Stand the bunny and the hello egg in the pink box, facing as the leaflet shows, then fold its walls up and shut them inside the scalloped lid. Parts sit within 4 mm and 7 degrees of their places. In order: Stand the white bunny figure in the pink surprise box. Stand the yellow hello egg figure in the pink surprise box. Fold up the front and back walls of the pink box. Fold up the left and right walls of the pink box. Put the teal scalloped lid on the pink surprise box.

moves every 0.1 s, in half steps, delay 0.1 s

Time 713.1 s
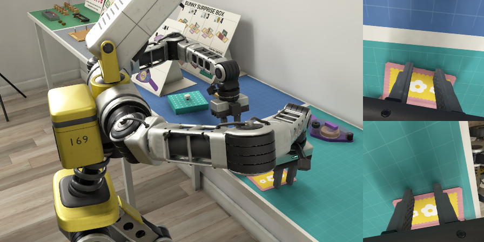C528 R559679482495599513407500462029e526607415 L532679548505599487593500538031e488623615

R500500498496500498500 L498502508504500502500
R502502496492500496500 L496504514508500504500
R502506496490500496500 L496506512510500504500
R504508494488500496500 L496506508512500504500
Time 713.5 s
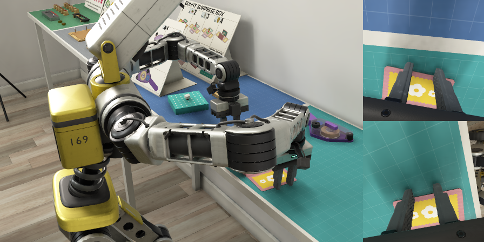C528 R559679482497600508407500462029e526606416 L531679550503600492592500538031e489622614

R502508496488500494500 L498506504514500504500e516486480
R500508498488500494500 L500508502512500504500
R498506502492500496500 L500508498508500504500
R498506502496500500500 L500506498
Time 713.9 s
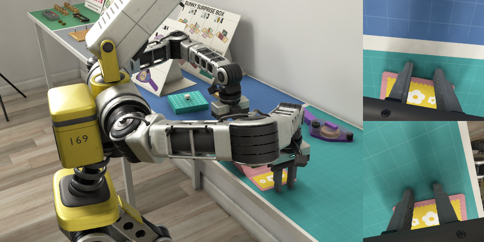C528 R559681481500600500407501462029e528604419 L531681550500600500592500538031e492620610

R498504504498500500500 L500504496
L500502496
R498502506 L502500496
L502500496
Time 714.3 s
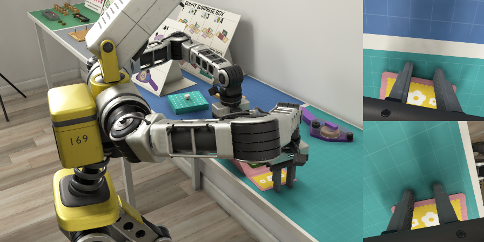C528 R559681482501600499407500462029e529604420 L531681549500600500592500538031e492620610

R498500504
R498500504 L502500498
hold
L502500496500500500500
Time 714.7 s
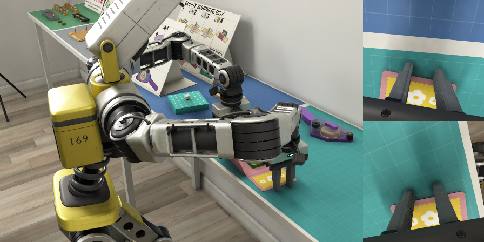C528 R559681482501600499407500462029e529604421 L531681549499600501593500538031e493621609

hold
hold
R500498504 L502498498
R500496504504500502500 L502496496496500498500
R498494504506500502500 L502494496494500498500
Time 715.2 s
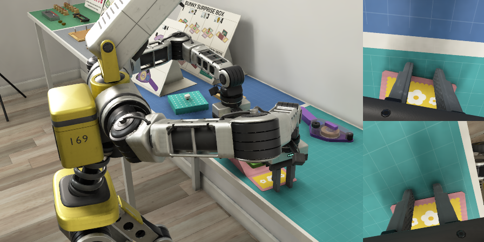C528 R559681482500600499407500462029e529604421 L531681549499600501593500538031e493620609

R498494504508500502500 L500494496492500498500
R498492506508500504500 L500494496492500496500
R498492506508500504500 L502492494492500496500
R498492504510500502500 L502492494490500496500
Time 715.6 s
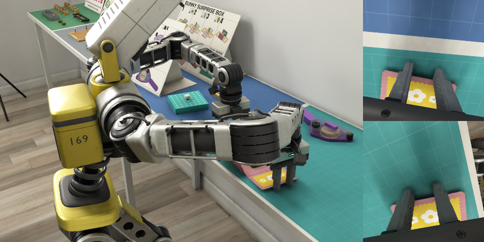C528 R559680483498600503407500462029e528605419 L531680549501600497592500538031e491621611

R498494504510500502500 L502494494490500496500
L500496496
R500498504
hold
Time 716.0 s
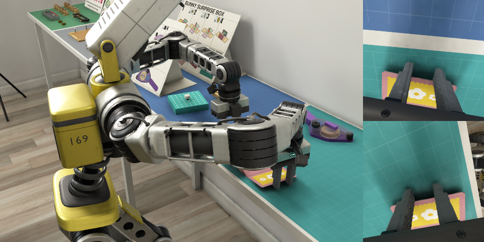C528 R558679483497600508407500462029e527605417 L531679549503600493593500538031e490621613

hold
R498496504502500502500 L502496496
R498494504504500502500 L502492496496500498500
R498490504506500502500 L502490494494500498500
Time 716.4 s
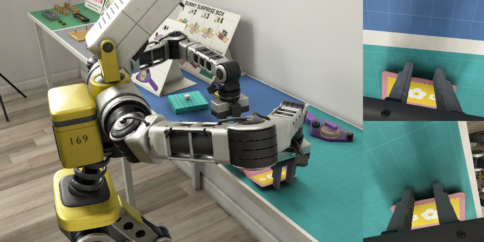C528 R558678483497600508407500462029e527605417 L531679549503600493593500538031e490621613

R498490504 L502490494494500498500
R498490506504500502500 L502490494494500498500
R498488506506498502500 L502488494494500498500
R500488508506498502500 L502488492494500498500
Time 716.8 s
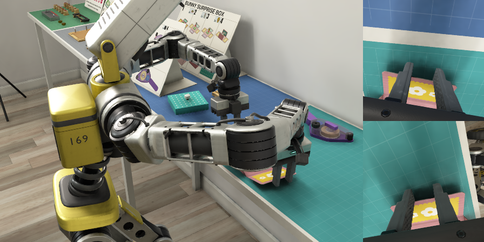C528 R558676483496599511407500462029e526605416 L532676548504599489592500538031e489621614

R498488506506500502500 L504488492494500498500
R498488508506500502500 L504488492494500496500
R498488508506500502500 L504488490494500496500
R498488508506500502500 L504488490494500498500
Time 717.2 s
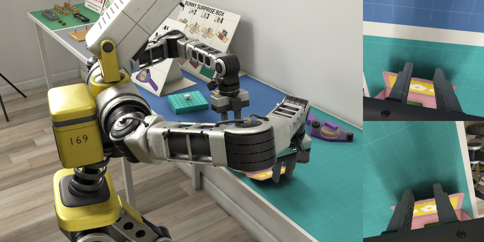C528 R558674484494599515407500462029e525605415 L532674547506599486593500538031e488620615

R498486508506500502500 L504488492494500498500
R496486508506500502500 L504488492494500498500
R496488508506500502500 L504488492494500498500
R496490508506500502500 L504490490494500498500
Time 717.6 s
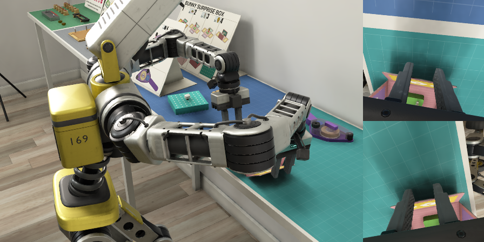C528 R557671486493598519407500462029e525605414 L533671545507598481593500538031e488620615

R498490508506500502500 L502492492496500498500
R498492508504500502500 L502494494496500498500
R498494506502500502500 L502494494
R498498504502500502500 L502496496
